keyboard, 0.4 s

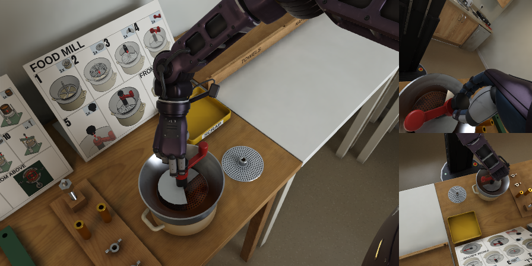R -42 597 378, 0 100 -1, -7 -1 -100, 28, tips 12 18 105, 19 58 105, 6 57 105, -9 36 47, -18 35 43. Base. Camera 804, 0 79 61, 100 0 0

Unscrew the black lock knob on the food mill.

> r1 q24 x15 thumb 0 -5 3 index 0 2 0 middle 0 2 1
